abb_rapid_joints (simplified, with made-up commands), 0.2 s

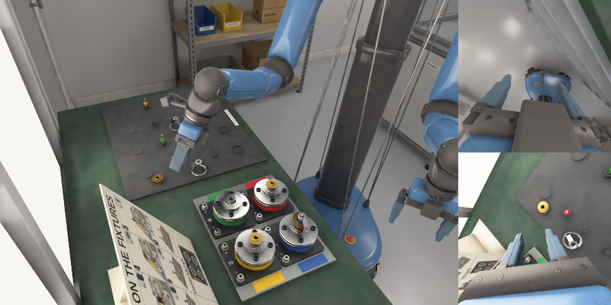R joints 9 22 93 -9 -91 -117, 631 -337 101, 37 -22 -90, -90 -31 -29, 45. L joints 4 9 105 0 -114 -4, 477 240 46, 0 0 -100, 0 -100 0, 94. Torso joints 725. Base. Camera 1133 81 704, -66 -36 -66, -49 87 2
T_ROB_R: MoveAbsJ [8.9,21.8,92.6,-9.0,-90.5,-117.1], v10, fine, tool0;
T_ROB_R: g_MoveTo 44.5;
T_ROB_L: MoveAbsJ [3.6,8.7,105.0,0.0,-113.7,-3.6], v10, fine, tool0;
T_ROB_L: g_MoveTo 94.0;
Set_torso [724.8];
Set_base [0.0,0.0,0.0];

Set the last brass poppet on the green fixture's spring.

T_ROB_R: MoveAbsJ [12.3,25.2,85.6,-10.4,-87.5,-139.7], v300, fine, tool0;
